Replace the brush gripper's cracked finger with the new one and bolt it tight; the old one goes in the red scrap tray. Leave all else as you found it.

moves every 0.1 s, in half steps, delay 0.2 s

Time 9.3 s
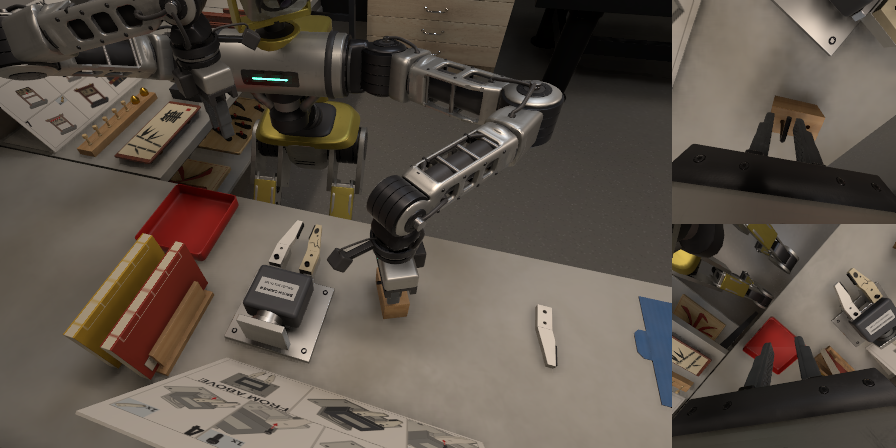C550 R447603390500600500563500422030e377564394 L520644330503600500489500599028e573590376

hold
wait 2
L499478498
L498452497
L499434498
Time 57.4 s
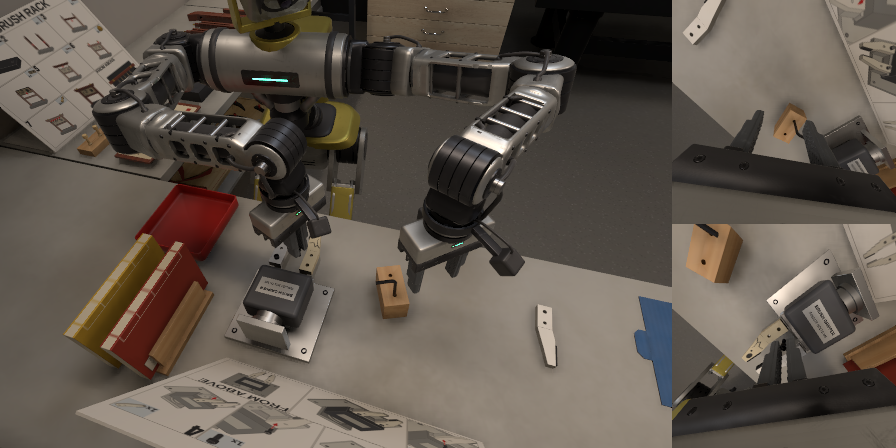C550 R479630343500600500433500426009e415586376 L531625325500600498407499464055e576581382

R412434492501550502500 L403504551493540500500
R414434494501550502500e442458523 L404502548493540500500
R412432495500548500500e442444530 L405504547493540500500
R410432496500548500500e447438539 L407508549492538499500
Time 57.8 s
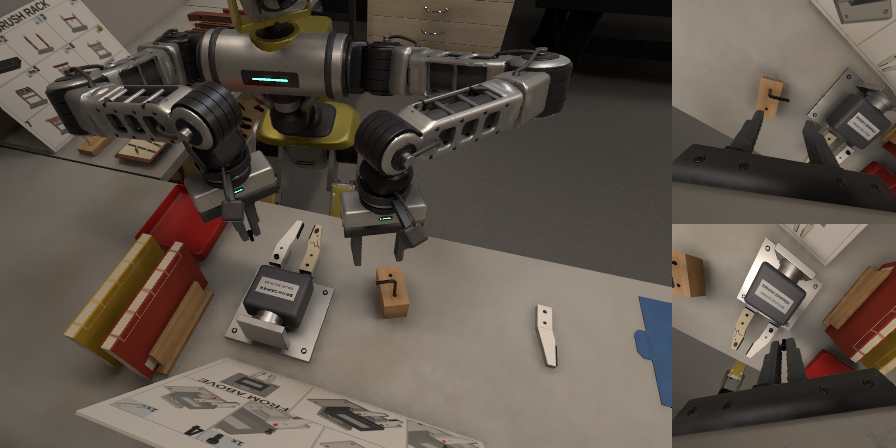C550 R463618342501600499413500450009e401579379 L513626335499600493401498488055e573579378

R411432493501550502500e454446539 L417516546492534499500
R412432492501548502500e462450540 L431522538494528499500
R418438493500544500500e471456538 L458528524497518500500
R429446495500540500500e482460536 L482532513500508500500
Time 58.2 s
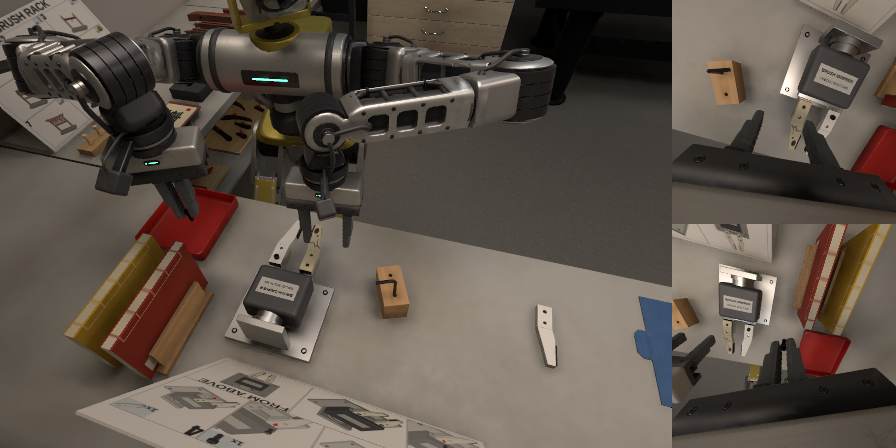C550 R441601341500600500400500491009e389567386 L491628346497599487402500521055e563576372

R448458496500530500500e489468525 L497520502
R466470498501520502500 L500506500
R482486499501510502500
hold
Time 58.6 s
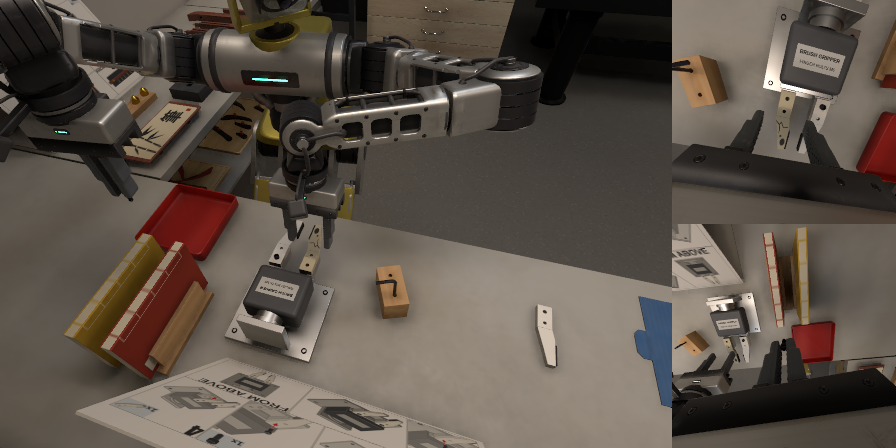C550 R426589340501600500402501520009e384558394 L485634350496599486404500529055e559577369

hold
hold
hold
L499512496509500498491
L497524490518500494485
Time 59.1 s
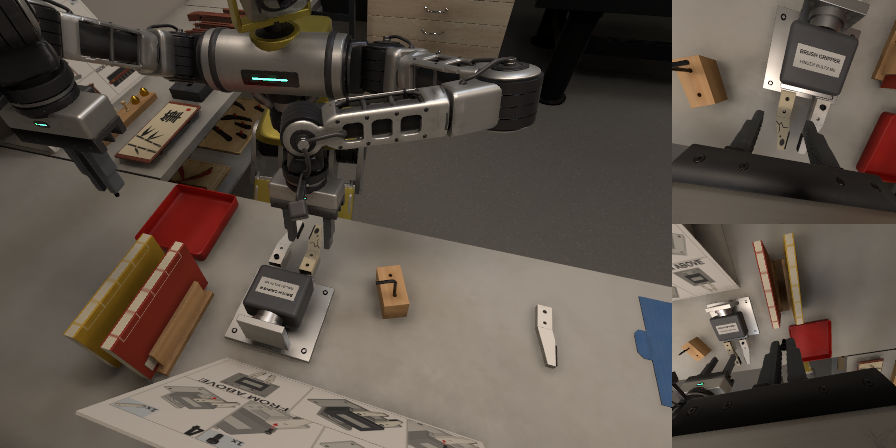C550 R423587340500600500403500525009e384557394 L485634350496599486404500529055e559577369

L496532491520502493500
L496532495516502495500
R500500500 L499530498510500497500
L499526498
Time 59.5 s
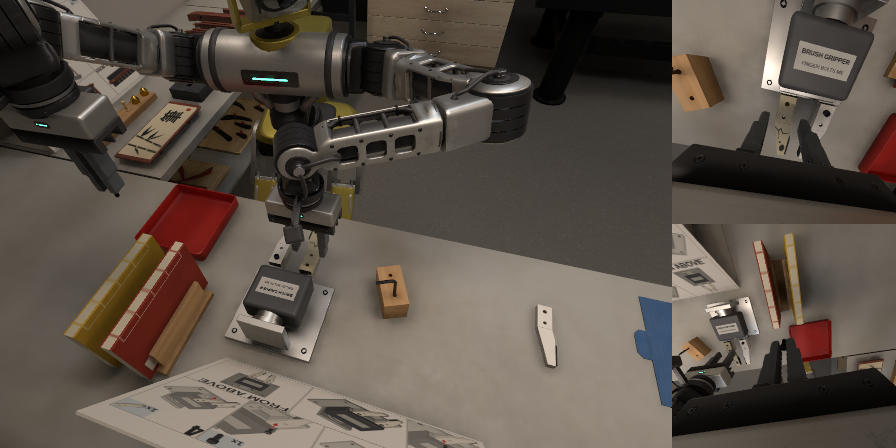C550 R423587339500600500403500525009e384557394 L485639348499600498405500530040e556580366

L500520500
L500514500
L500510500
hold
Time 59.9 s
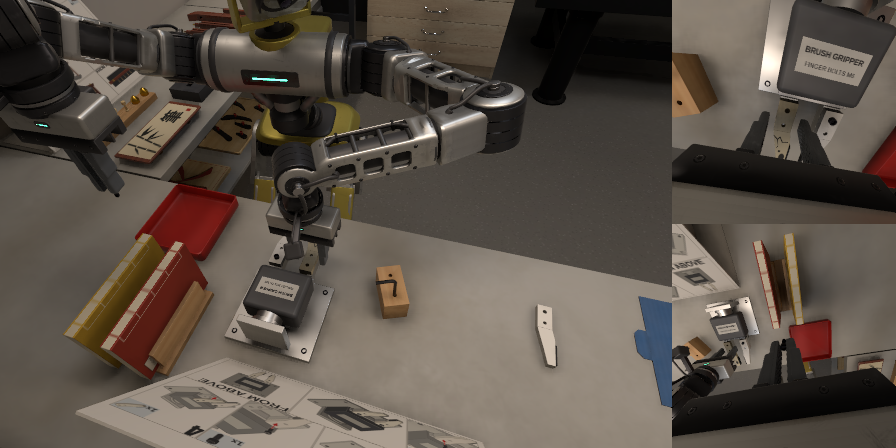C550 R423587339500600500403500524009e384557394 L485644348500600501404500530040e554583365

L499502498
L499500498500500500472
hold
hold
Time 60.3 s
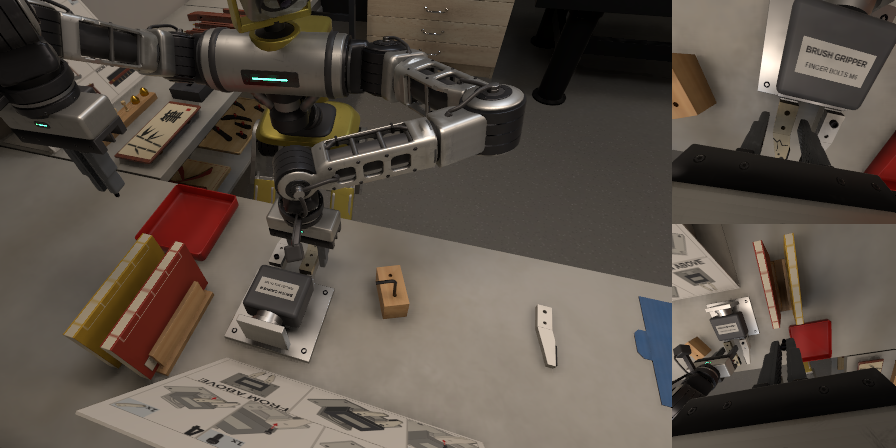C550 R423587339500600500403500524009e384557394 L484645348500600501404500530040e554583364

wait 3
L500478500e501484504
L495460504500498500500e496474505
L474458512500490500500
L447470522500480500500
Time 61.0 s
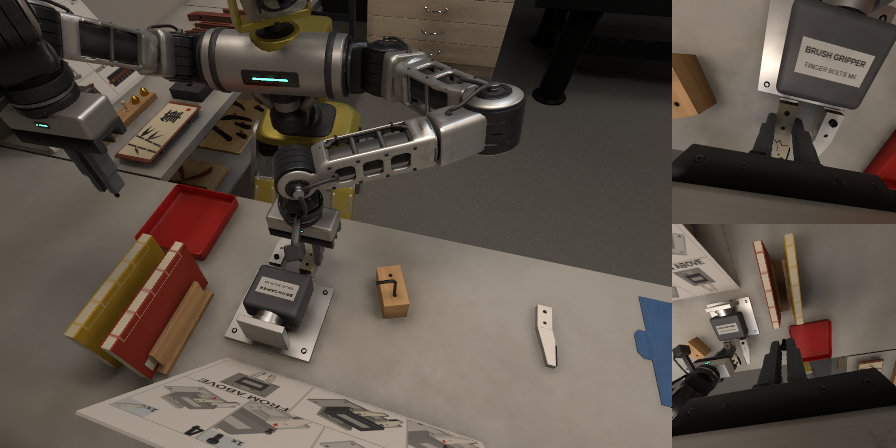C550 R423587339500600500403500525009e384557394 L484644348500600501404500530023e554582365

L420486534500470500500
L400498543500462500500e409478477
L391502548500460500500e395478482
L389502549498458501500e391482490
